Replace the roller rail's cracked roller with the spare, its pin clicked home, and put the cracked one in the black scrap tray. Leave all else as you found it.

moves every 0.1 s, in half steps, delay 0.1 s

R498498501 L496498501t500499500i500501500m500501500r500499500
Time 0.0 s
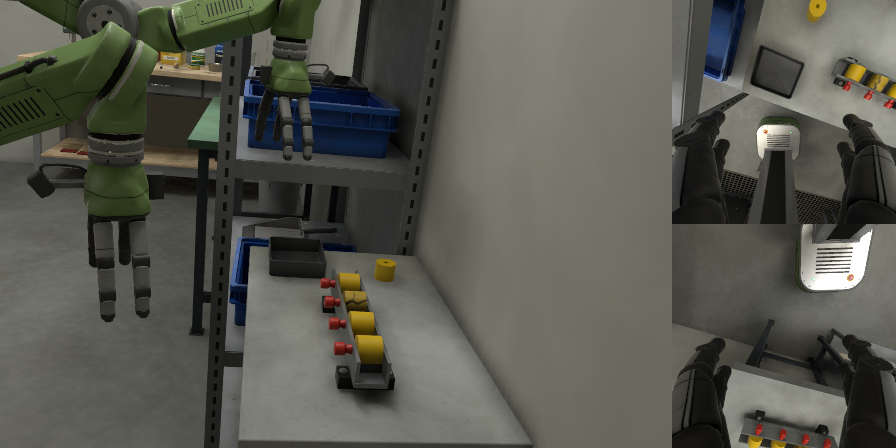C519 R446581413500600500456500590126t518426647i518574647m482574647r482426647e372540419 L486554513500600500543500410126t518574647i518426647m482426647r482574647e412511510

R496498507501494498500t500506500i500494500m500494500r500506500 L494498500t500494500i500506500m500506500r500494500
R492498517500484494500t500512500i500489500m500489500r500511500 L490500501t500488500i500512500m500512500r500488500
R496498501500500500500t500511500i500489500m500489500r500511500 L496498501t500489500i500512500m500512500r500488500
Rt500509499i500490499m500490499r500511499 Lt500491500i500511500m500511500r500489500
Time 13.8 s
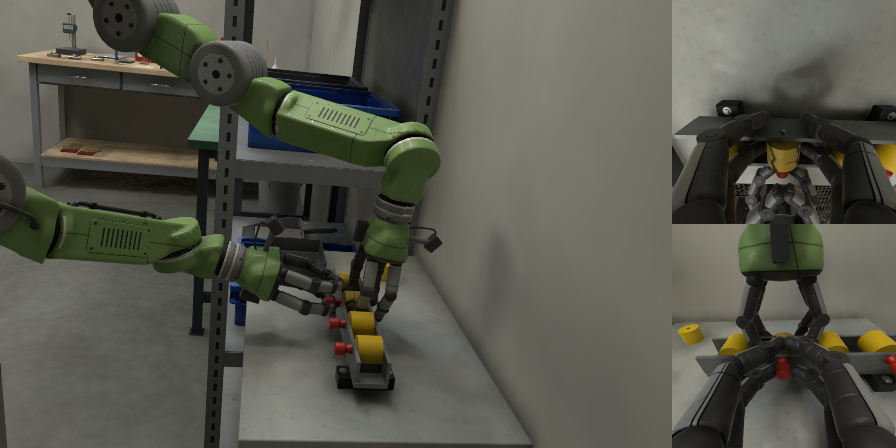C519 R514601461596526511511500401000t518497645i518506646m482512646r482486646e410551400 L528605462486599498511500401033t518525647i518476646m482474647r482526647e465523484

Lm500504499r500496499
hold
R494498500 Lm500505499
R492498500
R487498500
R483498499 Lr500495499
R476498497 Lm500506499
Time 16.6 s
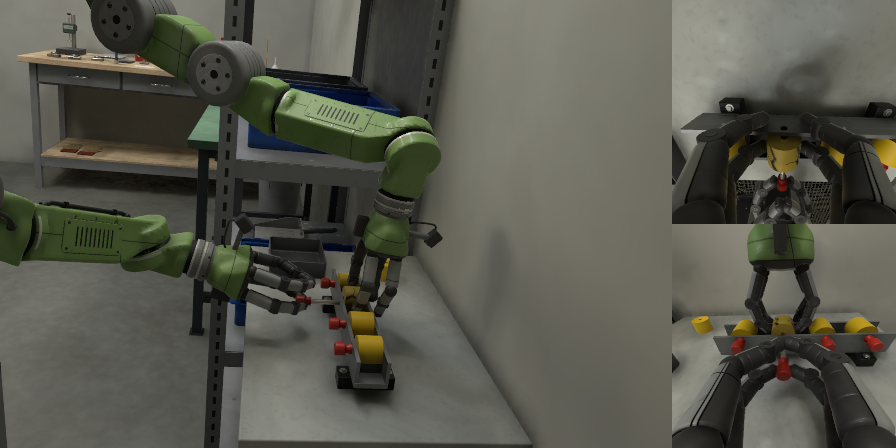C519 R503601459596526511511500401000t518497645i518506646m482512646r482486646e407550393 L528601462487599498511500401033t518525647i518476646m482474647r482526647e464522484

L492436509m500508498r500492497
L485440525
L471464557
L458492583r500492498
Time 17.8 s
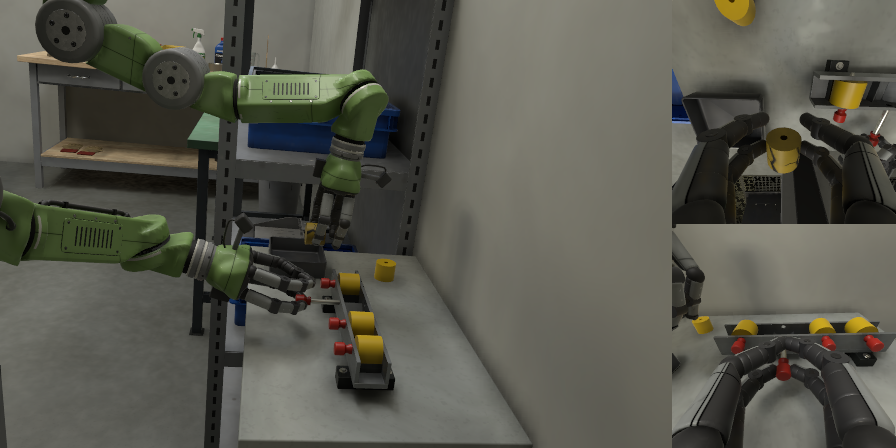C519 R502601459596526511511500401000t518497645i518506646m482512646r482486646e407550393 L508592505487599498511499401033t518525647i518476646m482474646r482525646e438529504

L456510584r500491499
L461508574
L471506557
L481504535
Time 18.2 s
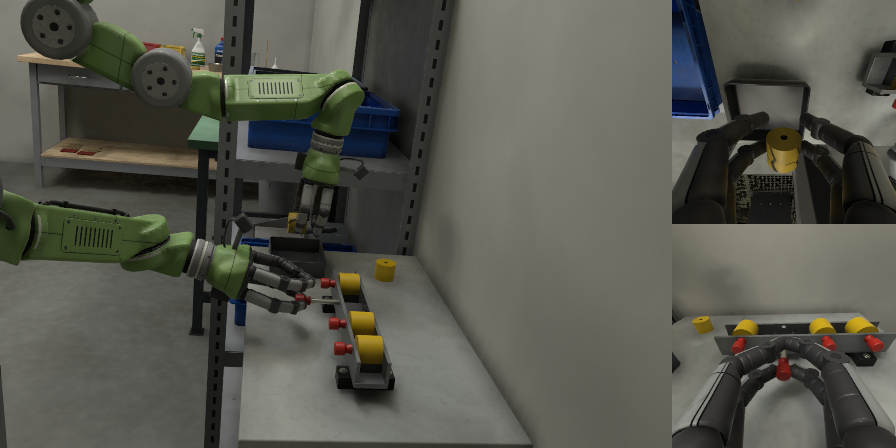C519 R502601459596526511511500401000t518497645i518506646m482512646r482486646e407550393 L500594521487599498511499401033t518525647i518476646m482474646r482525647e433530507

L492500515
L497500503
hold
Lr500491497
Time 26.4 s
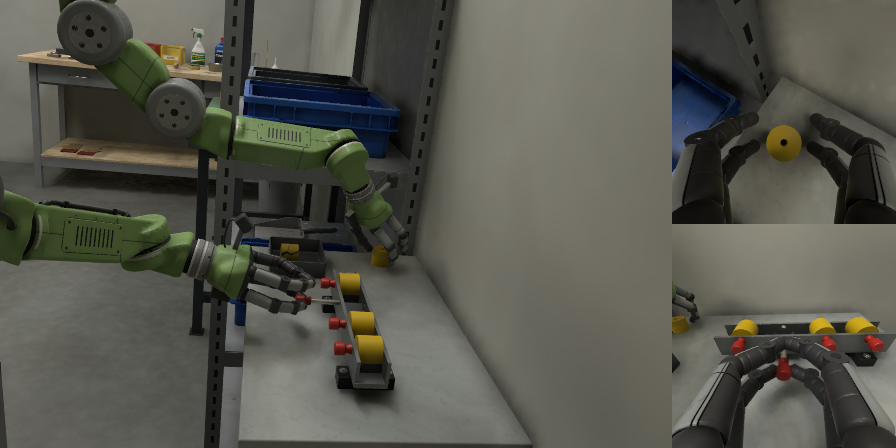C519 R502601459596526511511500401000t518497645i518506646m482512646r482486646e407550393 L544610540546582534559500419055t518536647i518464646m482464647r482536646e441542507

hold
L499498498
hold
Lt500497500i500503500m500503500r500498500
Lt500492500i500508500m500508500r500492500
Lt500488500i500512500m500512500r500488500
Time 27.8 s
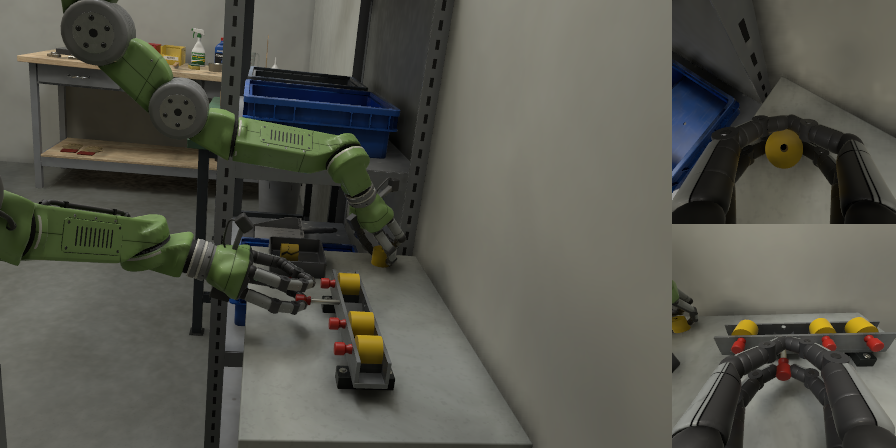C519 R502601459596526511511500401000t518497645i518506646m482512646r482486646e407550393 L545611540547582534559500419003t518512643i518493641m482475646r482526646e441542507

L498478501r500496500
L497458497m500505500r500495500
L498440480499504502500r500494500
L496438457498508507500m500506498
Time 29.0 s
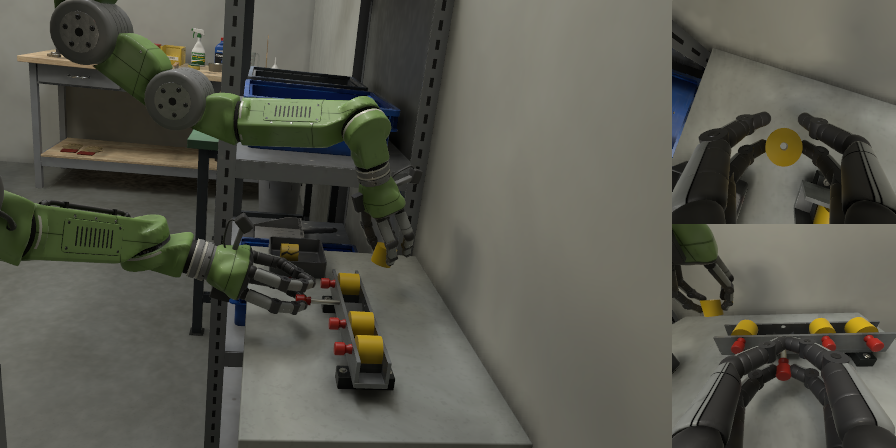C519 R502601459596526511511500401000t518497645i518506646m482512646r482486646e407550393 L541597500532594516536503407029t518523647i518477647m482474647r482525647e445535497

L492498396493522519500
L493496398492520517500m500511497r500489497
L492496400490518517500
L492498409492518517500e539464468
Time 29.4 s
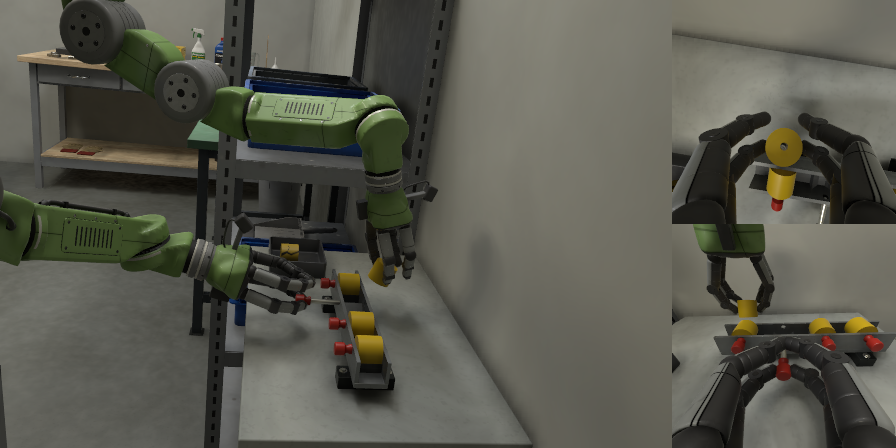C519 R502601459596526511511500401000t518497645i518506646m482512646r482486646e407550393 L540597477521598507521503402029t518523647i518477647m482475647r482525647e452530489

L494498429493514512500m500512497r500488497
L494496452494510508500r500488496
L495496476m500513497r500487496
hold
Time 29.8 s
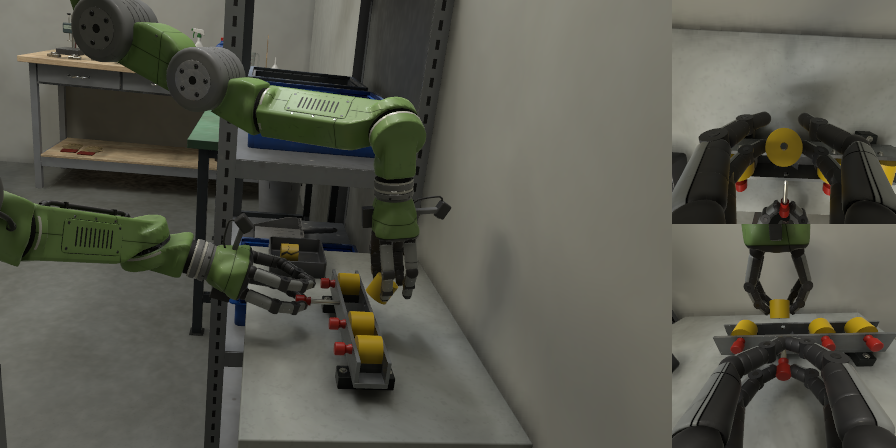C519 R502601459596526511511500401000t518497645i518506646m482512646r482486646e407551393 L538597463513599502511500401029t518523647i518477647m482475647r482525647e457525485

Lr500487496
L499498502m500514496
Lm500515496r500486496
hold
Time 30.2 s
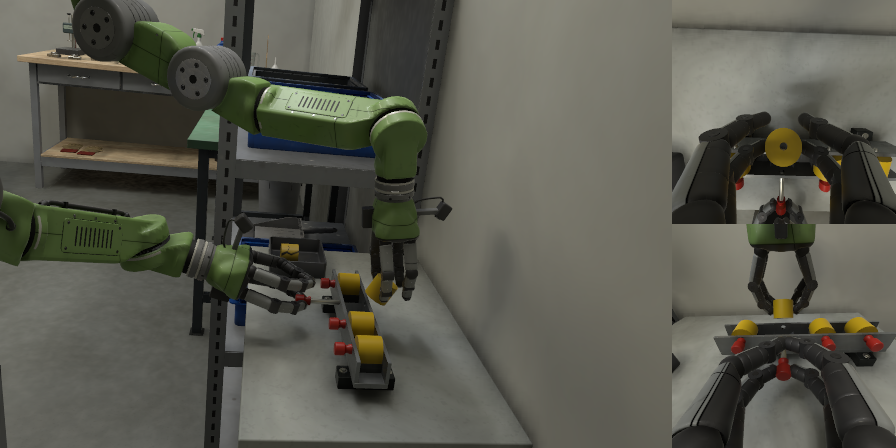C519 R502601459596526511511500401000t518497645i518506646m482512646r482486646e407551393 L538597463512599501511500401029t518523647i518477647m482475647r482525647e457526485

hold
L499498502m500516496r500485496
Lm500516495
Lm500517495
Lr500484496
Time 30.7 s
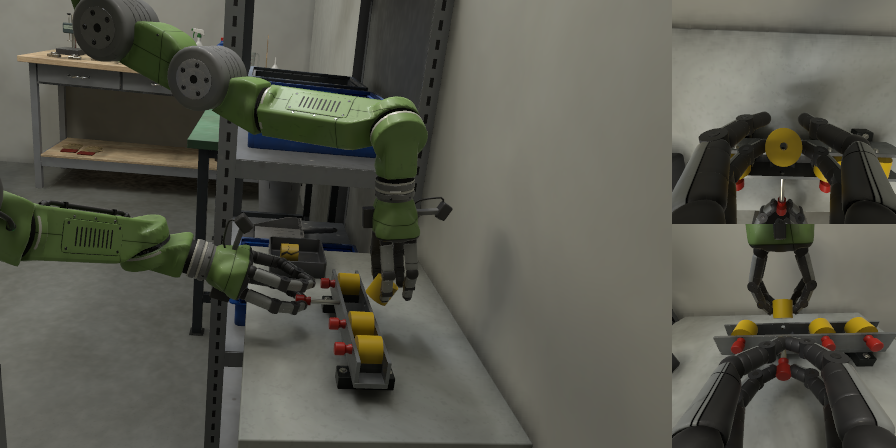C519 R502601459596526511511500401000t518497645i518506646m482512646r482486646e407551393 L538597463513599501511500401029t518523647i518477647m482475647r482525647e457526485

Lm500517495r500484495
L498502499r500483495
L496510499501502502500m500518495
L496514499m500518494
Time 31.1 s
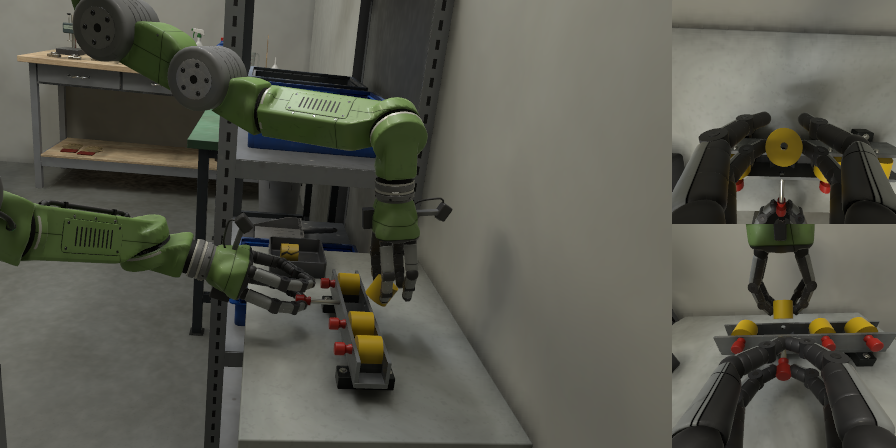C519 R502601459596526511511500401000t518497645i518506646m482512646r482486646e407551393 L538598463512599501511500401029t518523647i518477647m482475647r482525647e457526485

L498514501500500500500r500482495
L499514502m500519494r500482494
L499514502r500481494
L496514501
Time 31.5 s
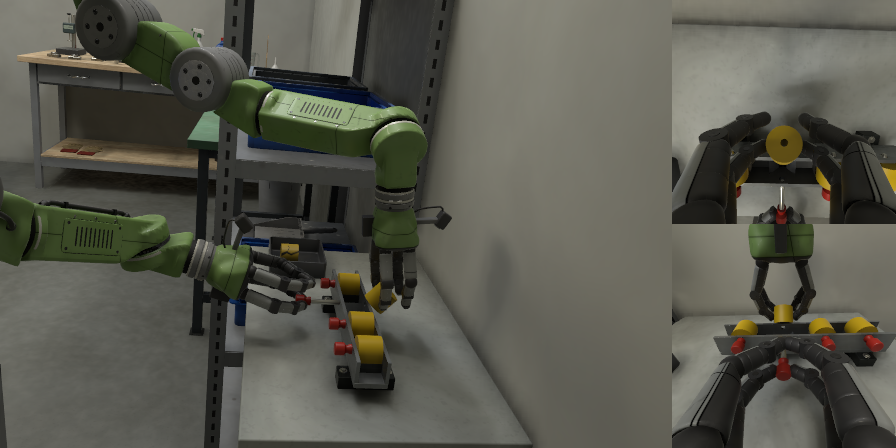C519 R502601459596526511511500401000t518497645i518506646m482512646r482486646e407551393 L538601463512599501511500401029t518523647i518477647m482475647r482525647e458526485

L494514500
L492512500m500519494r500481494
L492510500
L491508498r500481494
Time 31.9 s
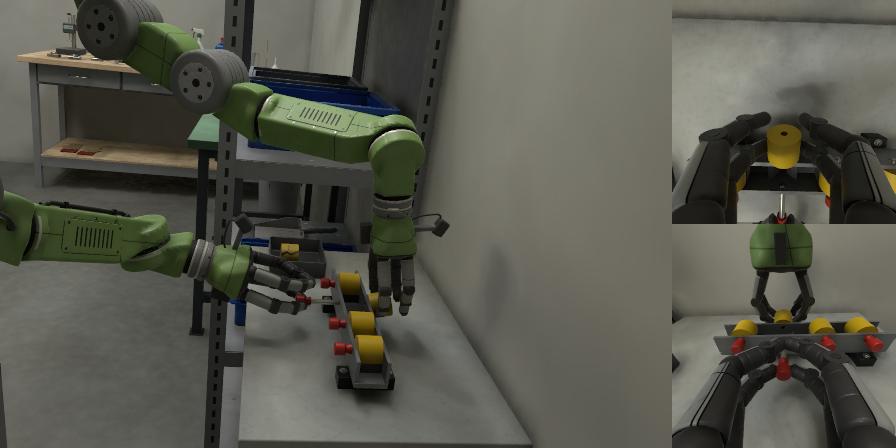C519 R503601459596526511511500401000t518497645i518506646m482512646r482486646e407551393 L538604463512599501511500401029t518523647i518477647m482476647r482524647e458527485

L491504498
L496500501m500519493
L502498501r500480493
L507488502m500520493
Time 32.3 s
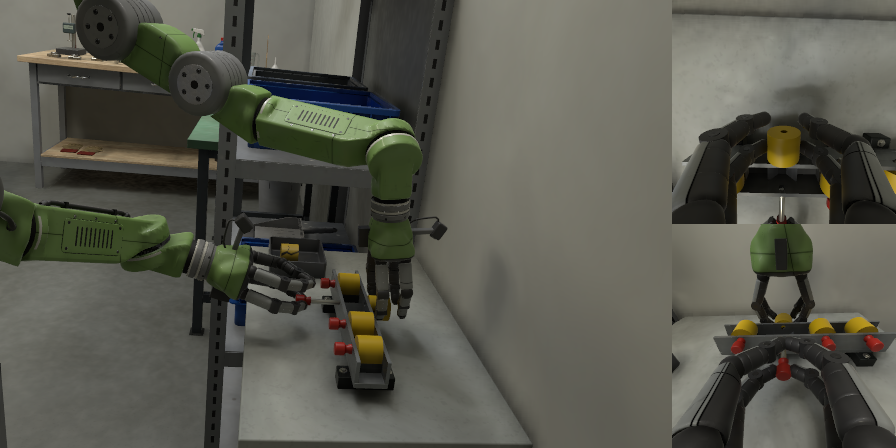C519 R502601459596526511511500401000t518497645i518506646m482512646r482486646e407551393 L538605463512599501511500401029t518523647i518477647m482475647r482525647e458527485

L507472502r500479493
L501456502500500500500m500521493
L496444501499500504500
L485450498500500513500m500522492
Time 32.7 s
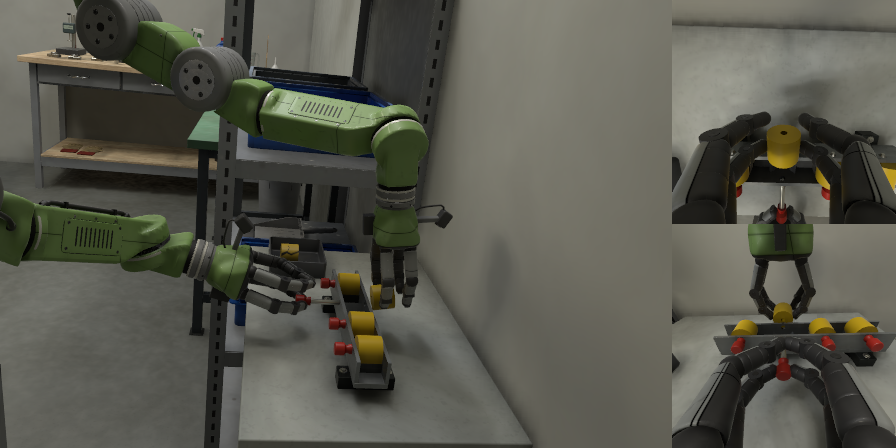C519 R502601459596526511511500401000t518497645i518506646m482512646r482486646e407551393 L538596463511599501511500401029t518523647i518477647m482475647r482525647e458525485

L472474498497500520500r500478492
L465494496497500524500
L465502496497500526500m500523492
L468504497498500521500
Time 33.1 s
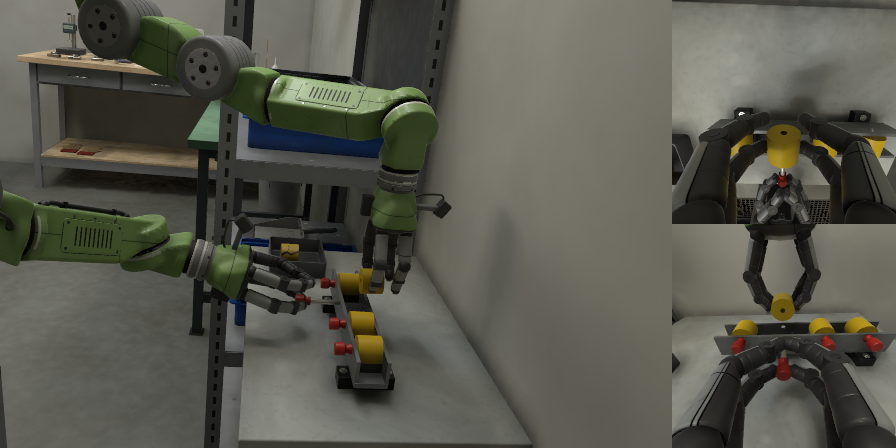C519 R502601459596526511511500401000t518497645i518506646m482512646r482486646e407551393 L532594462495600499511500401029t518523647i518477647m482475647r482525647e461520484

L475502499499500517500m500523491r500477492
L483500499499500511500
Lm500524491
hold
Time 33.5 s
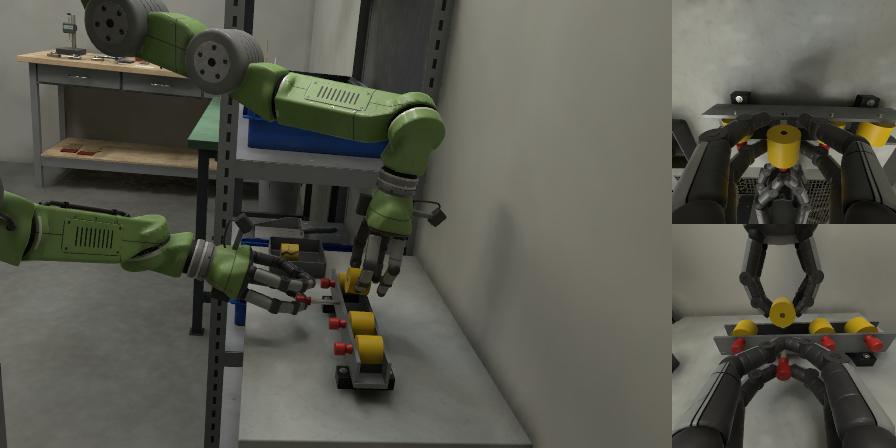C519 R502601459596526511511500401000t518497645i518506646m482512646r482486646e407551393 L528594462486599499511500401029t518523647i518477647m482475647r482525647e463519484

Lr500476491
Lm500524491
L498498501499500498500m500525491
L496498501500500492500
L496500501502500485500r500475491
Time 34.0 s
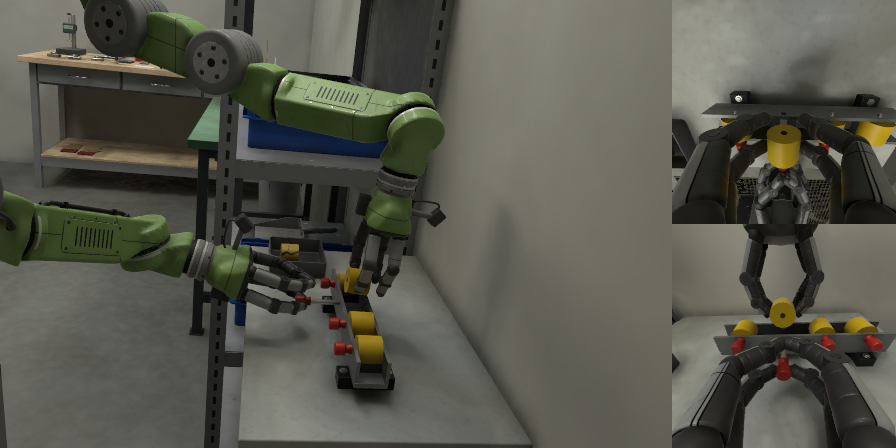C519 R503601459596526511511500401000t518497645i518506646m482512646r482486646e407551393 L528594462489599499511500401029t518523647i518477647m482475647r482525647e462520484

L494500500503500482500m500525490r500475490
L494498500503500482500m500526490
L496498501501500483500
L496500501501500483500r500474490
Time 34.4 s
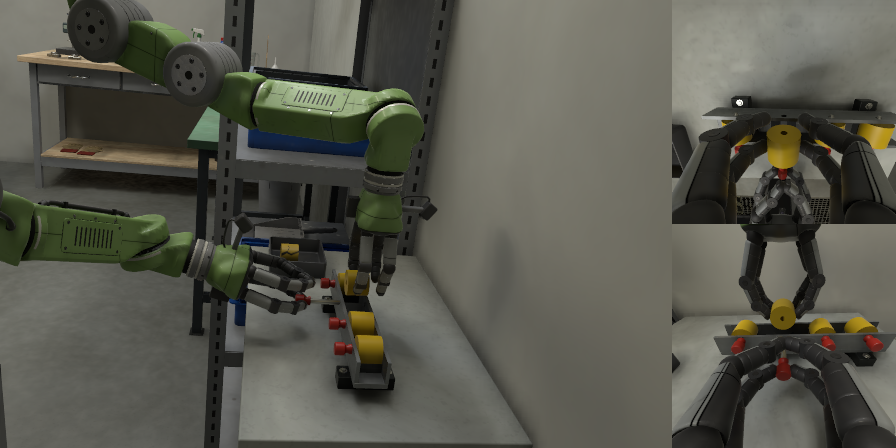C519 R502601459596526511511500401000t518497645i518506646m482512646r482486646e407551393 L528594462502600500511500401029t518523647i518477647m482475647r482525647e453526485

L496500501502500485500
L496504501501500489500m500527490
L498508501
L494508500
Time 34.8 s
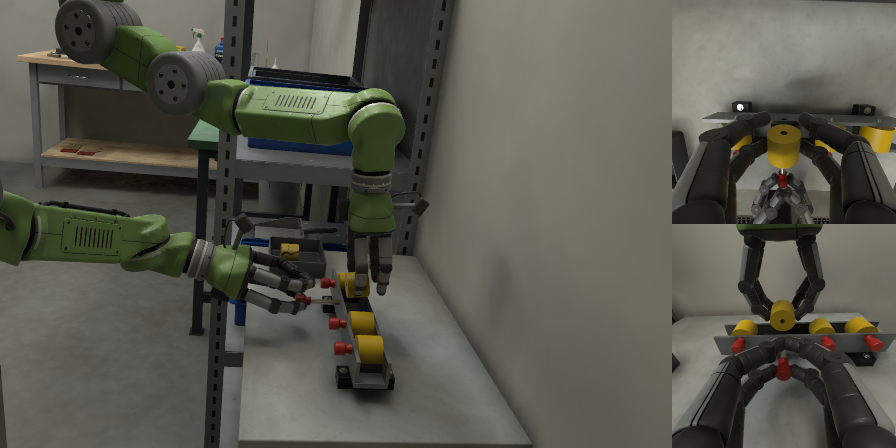C519 R502601459596526511511500401000t518497645i518506646m482512646r482486646e407551393 L528595462510600501511500401029t518523647i518477647m482475647r482525647e448529486

L487504500m500527489r500473489
L487504500501500502500m500528489
L496508499500500506500
L502512501498500513500
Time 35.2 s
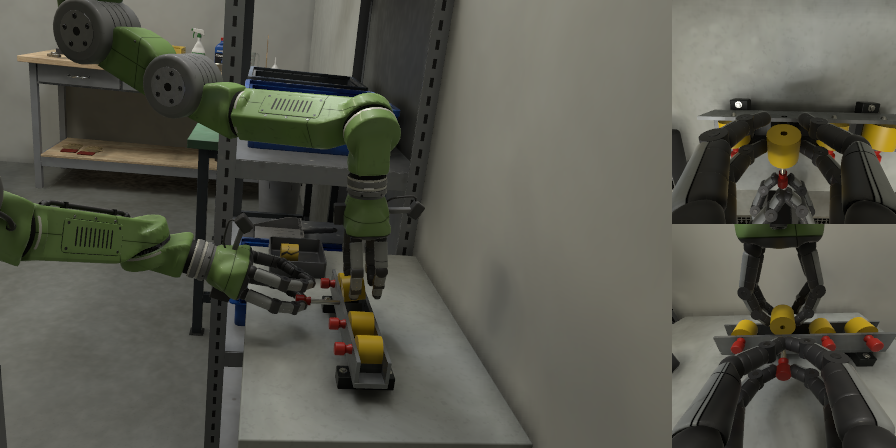C519 R502601459596526511511500401000t518497645i518506646m482512646r482486646e407551393 L526597462508600501511500401029t518523647i518477647m482475647r482524647e448529486

L507516502497500518500r500472489
L507512502498500515500m500529489
hold
hold
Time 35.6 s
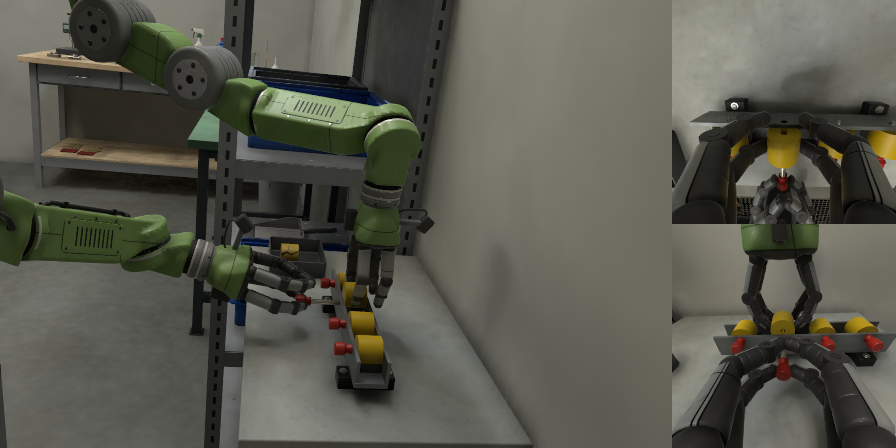C519 R503601459596526511511500401000t518497645i518506646m482512646r482486646e407551393 L528600462498600500511500401029t518523647i518477647m482475647r482524647e456525485

L496498501500500500500m500529488r500472488
Lm500530488r500471488
L498498501
hold
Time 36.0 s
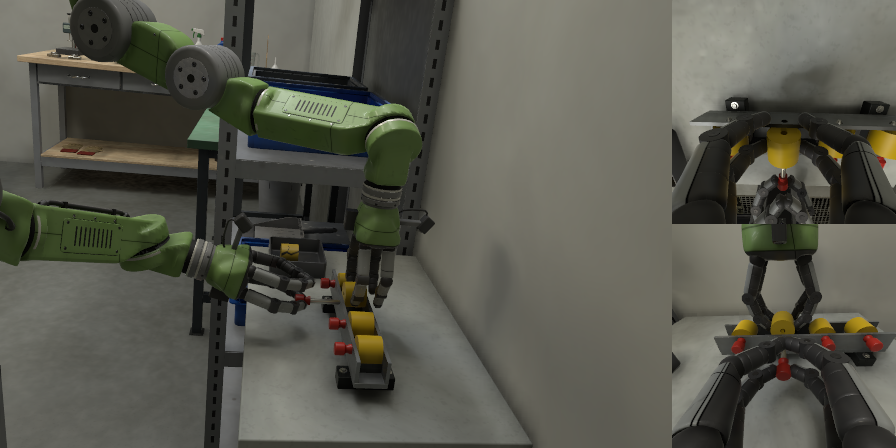C519 R502600459596526511511500401000t518497645i518506646m482512646r482486646e407551393 L527600462497600500511500401029t518523647i518477647m482475647r482524647e456525485

hold
L500508500499500502500
L500518500499500504500m500531488r500470488
L500520500499500504500
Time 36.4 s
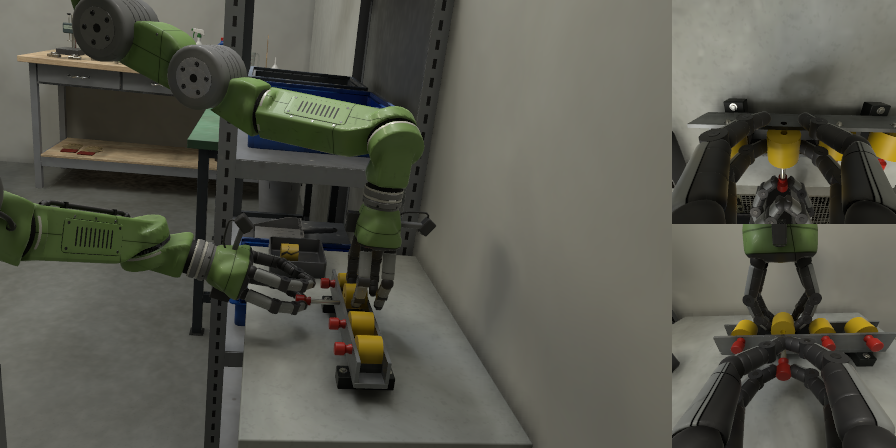C519 R502601459596526511511500401000t518497645i518506646m482512646r482486646e407551393 L528602462495600499511500401029t518523647i518477647m482475647r482524647e458525485

L500516500m500531487r500470487
R502498501 L498508501
R509498502 Lm500532487
R513498502 Lr500470487
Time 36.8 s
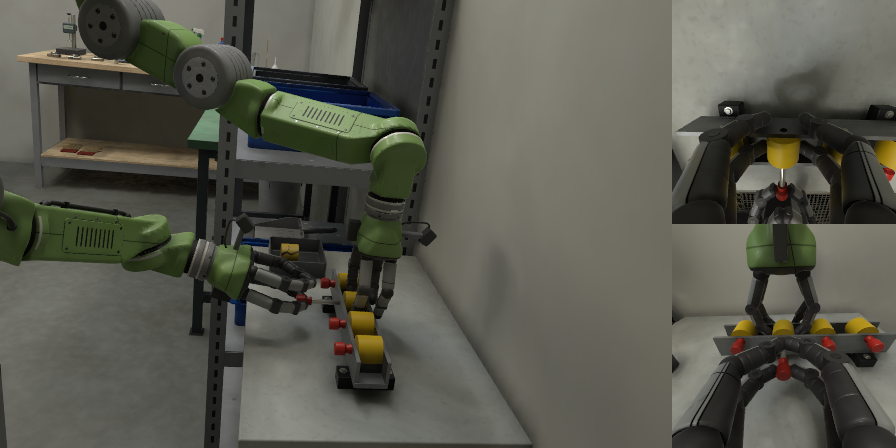C519 R504601459596526511511500401000t518497645i518506646m482512646r482486646e407551394 L528604462494600499511500401029t518523647i518477647m482475647r482524647e459525484

R514498504
R518498503 Lr500469487
R524500503 Lm500533486
R526498503
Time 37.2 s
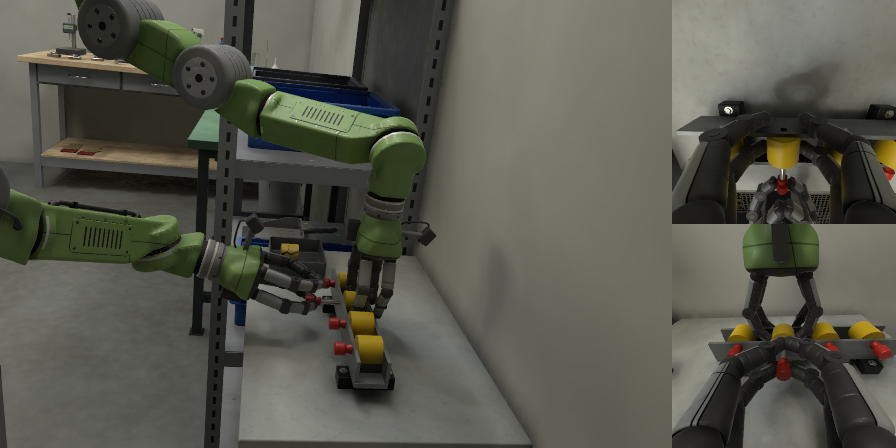C519 R508601460596526511511500401000t518497645i518506646m482512645r482486646e408551396 L528604462495600499511500401029t518523647i518477647m482475647r482524647e459525485

R528496504m500457468
R531498506
R535496506m500457469r500544469 Lm500534486r500468487
R535496506
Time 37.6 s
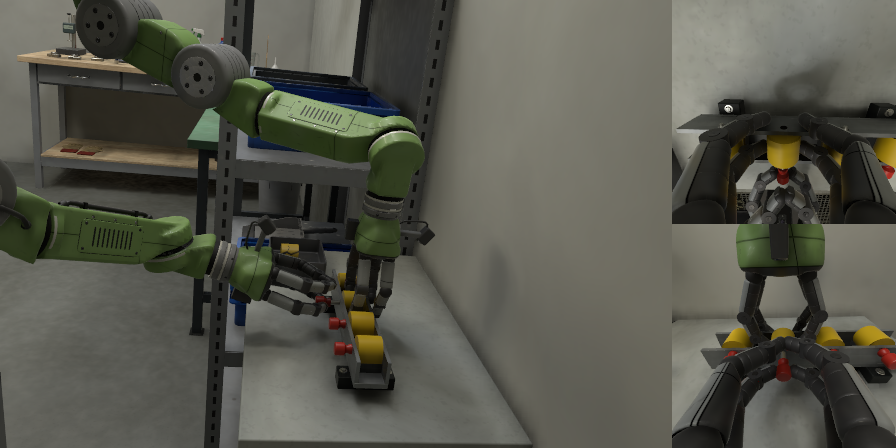C519 R512601460596527511511500401000t518497645i518506646m482512645r482486645e409551399 L527604462495600499511500401029t518523647i518477647m482475647r482524647e459525484

R529496506
R520496505 Lr500468486
R513496502 Lm500534485
Lm500535485
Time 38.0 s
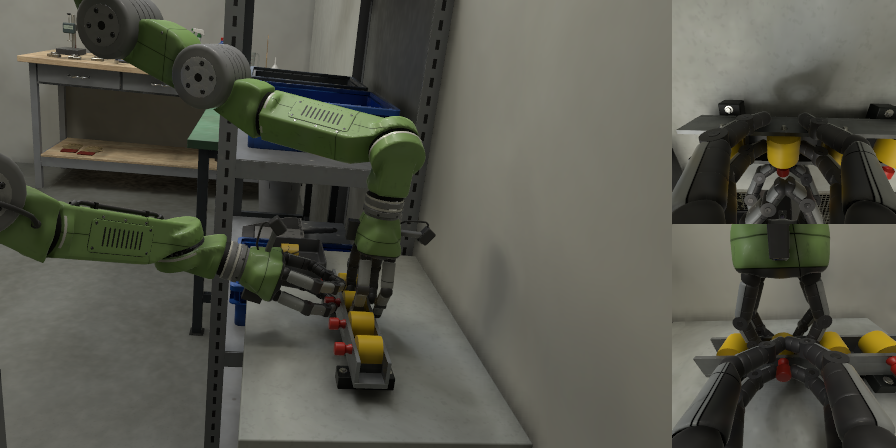C519 R515601461596527511511500401000t518497645i518506646m482512645r482486645e410551400 L528604462495600499511500401029t518523647i518477647m482475647r482524647e459525484

hold
Lr500467486
hold
L502502501
L504504501
Lm500536484
hold
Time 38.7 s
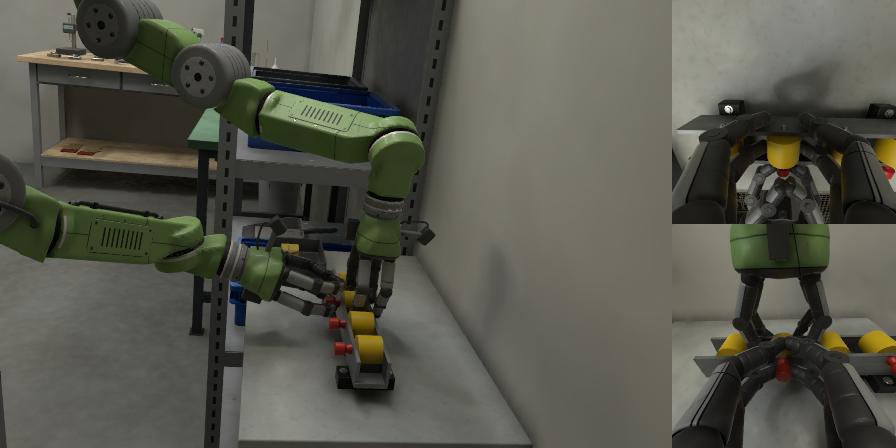C519 R515601461596527511511500401000t518497645i518506646m482512645r482486645e410551400 L528604462495600499511500401029t518523647i518477647m482475647r482524647e460525484

Lr500466485
hold
R509496502 Lt500505500i500495500m500532486r500471487
R498496501 Lt500509500i500491500m500527488r500475489
R494496502 Lm500526488r500476489
Lm500525489r500478490
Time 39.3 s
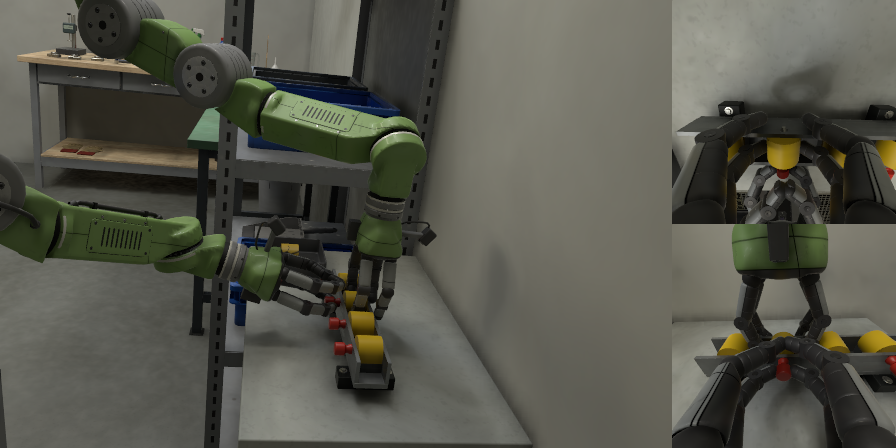C519 R514601461596526511511500401000t518497645i518506646m482512645r482486646e410551400 L528604462494600499511500401044t518530647i518471647m482475646r482524646e460525484

R496496499 Lm500524490r500479491
L500500500m500523491r500480492
Rm500457468 Lm500521491r500481493
R498498501t500526481i500462469m500460472r500542472 Lm500520492r500482494
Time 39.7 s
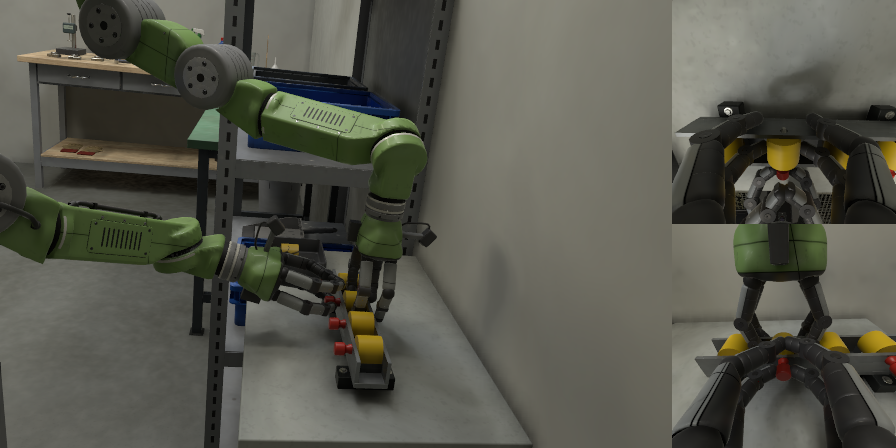C519 R514601461596526511511500401000t518497645i518506646m482512645r482486646e410552400 L528605462494600499511500401047t518532647i518469647m482475645r482525645e460525484

R500498500t500509492i500481486m500477487r500524487 Lm500519493r500483495
Rt500485500i500510499m500504499r500498499 Lm500518494r500485496
Rt500475502i500523501m500516501r500485501 Lm500517494r500486496
Rm500518501r500484501 Lm500516495r500487497
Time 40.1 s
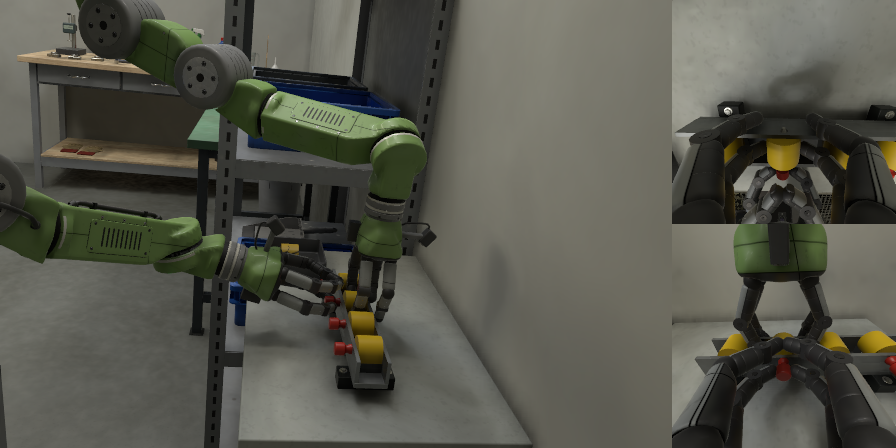C519 R514600461596526511511500401011t518485645i518512644m482516645r482482646e410552400 L528604462494600499511500401047t518532647i518469647m482475645r482525645e460525484

Rm500516501r500485501 Lm500515496r500488497
R494500500i500507501m500506501r500494500 Lm500513496r500489498
R480500497r500499500 Lm500512497r500490498
R470498496m500499500r500502500 Lm500511497r500492498
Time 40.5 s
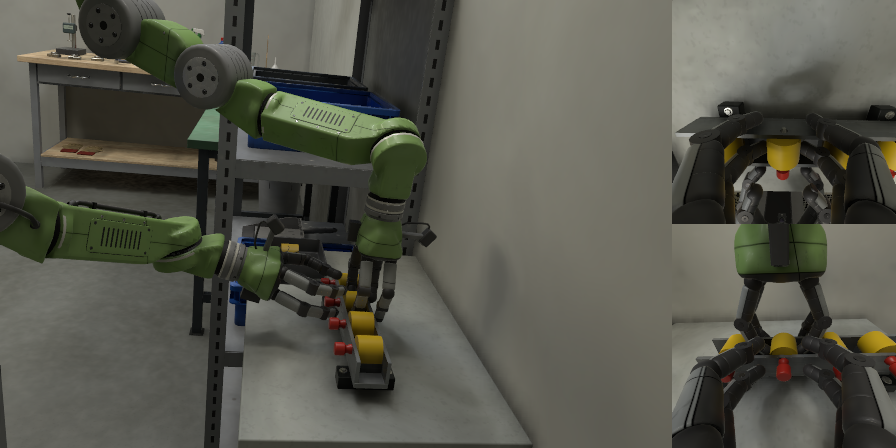C519 R513600461596526511511500401041t518471647i518528646m482530647r482469646e409551399 L528604462494600499511500401047t518532647i518469647m482475645r482525645e460525484

R459494495 Lm500510498r500493499
R453482495501500502500m500499500 L499492498m500509498r500494499
R443470492500500506500 L499478498m500508499r500495500
R441456492497500511500 L500464500m500506499r500496499
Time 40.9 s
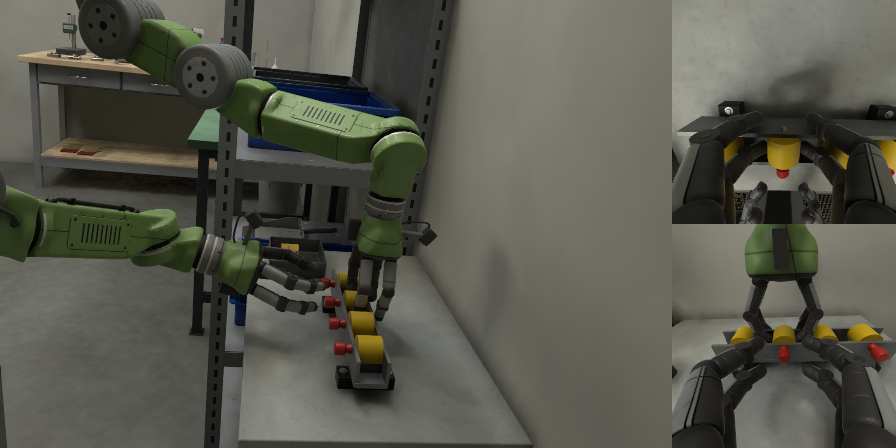C519 R503597459595528511511500401041t518471647i518529647m482529647r482471646e406549392 L528603462494600499511500401047t518532647i518468647m482475645r482526646e459524484

R444446494497500518500 L500450500m500505499r500496499
R455446496497500520500 L496442501m500501500r500503500
R466458497498502515500 L496428501m500492502r500508502
R479474500498502509500 L498418501m500490502r500508502
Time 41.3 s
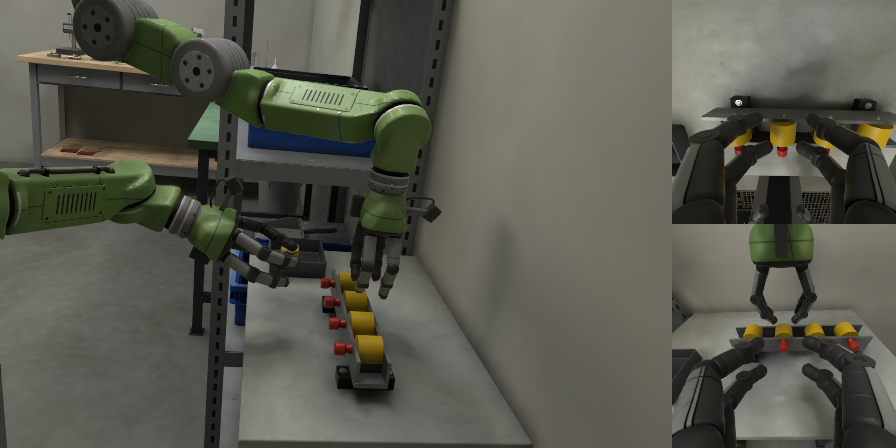C519 R493587458591540510511500401041t518471647i518529647m482529647r482471646e404544384 L528590462495600499511500401047t518532647i518468647m482478645r482525646e458521485

R492488500499500504500 L499414502500500500500m500491501r500506501
R498496501 L499422502501500498500
L498440501m500497500e501468498
L498462501
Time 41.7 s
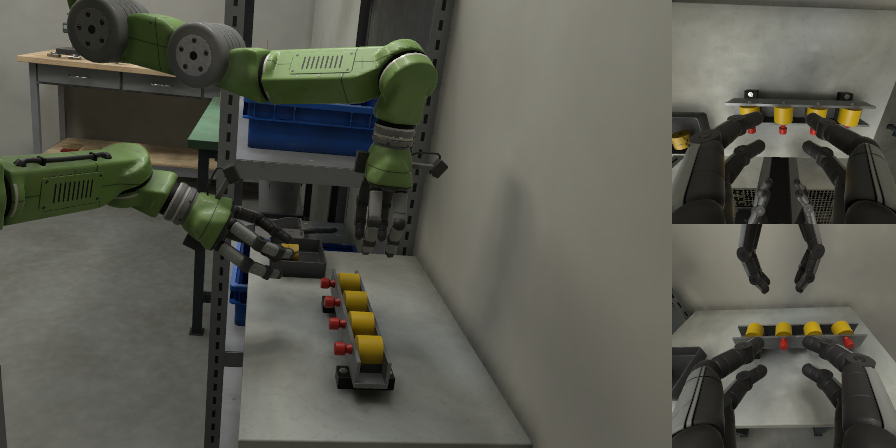C519 R492586458590542510511500401041t518471647i518529647m482529647r482471646e404543384 L528574462497600499511500401047t518532647i518468647m482469646r482531647e456515485

L498482501
hold
hold
hold
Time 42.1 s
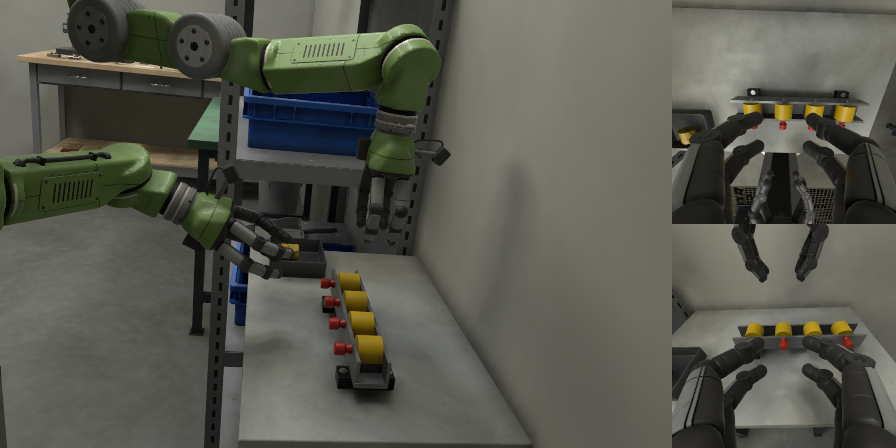C519 R492586458590542510511500401041t518471647i518529647m482529647r482471646e404543384 L529572462496600500511500401047t518532647i518468647m482469646r482531647e457514485

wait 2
L494496502
hold
L494498502
hold
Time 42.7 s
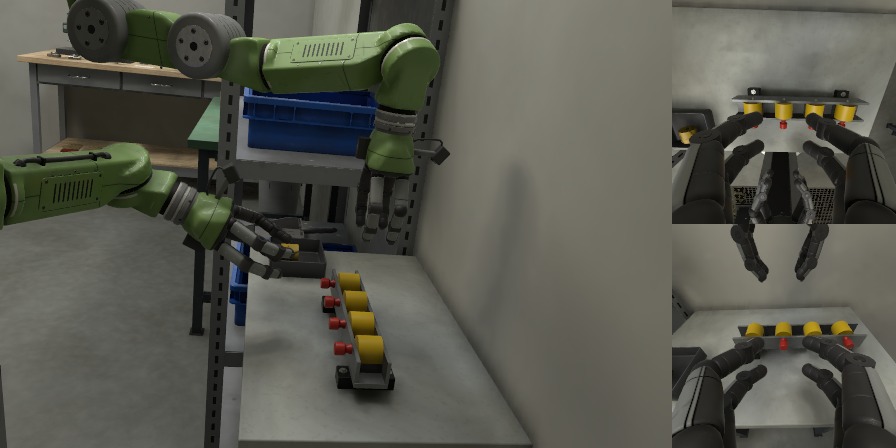C519 R492586458590542510511500401041t518471647i518529647m482529647r482471646e404543384 L528572462496600500511500401047t518532647i518468647m482469646r482531647e457514485

hold
hold
hold
hold
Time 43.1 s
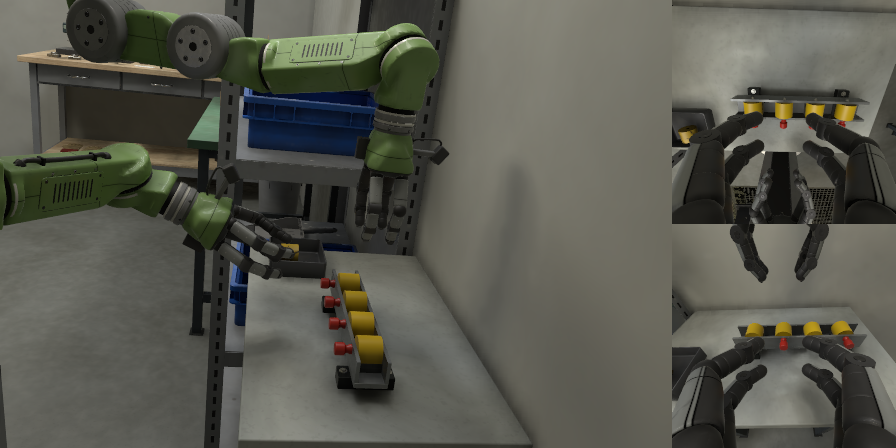C519 R492586458590542510511500401041t518471647i518529647m482529647r482471646e404543384 L528572462496600500511500401047t518532647i518468647m482469646r482531647e456514485

L498498501
hold
hold
hold
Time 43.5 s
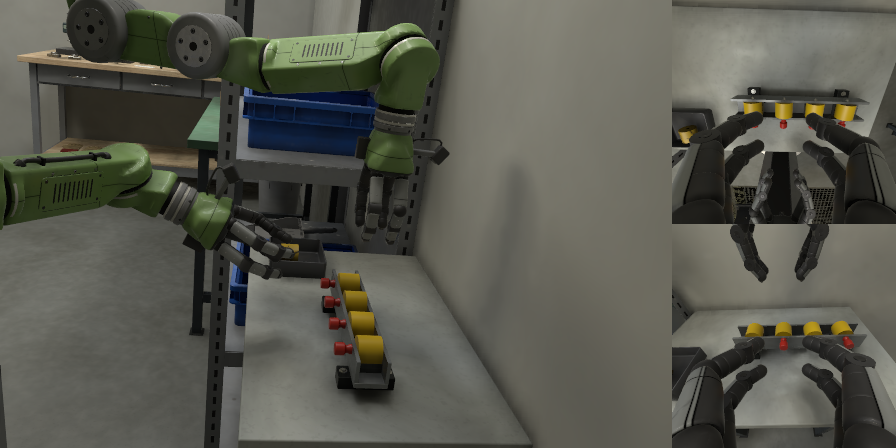C519 R492586458590542510511500401041t518471647i518529647m482529647r482471646e404543384 L528572462496600500511500401047t518532647i518468647m482469646r482531647e456514485

done
